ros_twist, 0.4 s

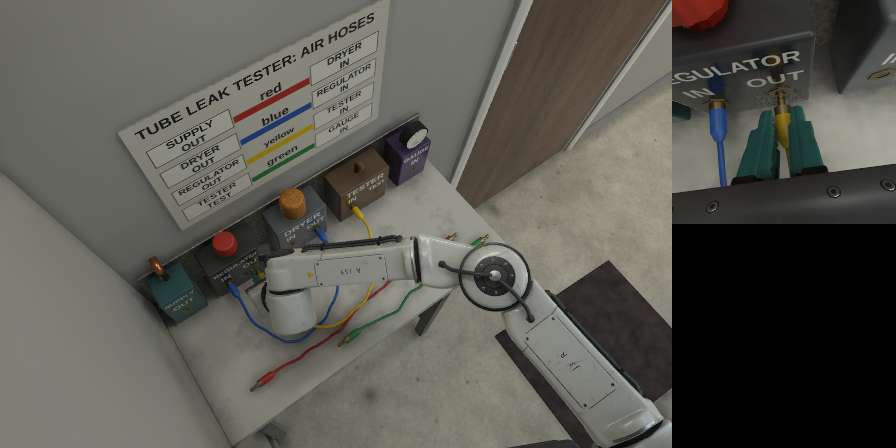R 1014 252 62, 64 -1 -77, -1 -100 1, 15. Camera 626 328 1041, 37 -25 -90, -58 -82 -1

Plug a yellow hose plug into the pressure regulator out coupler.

twist: {linear: {x: 0.017, y: -0.001, z: 0.000}, angular: {x: 0.00, y: 0.00, z: 0.00}}
gripper: {position: 0.000}
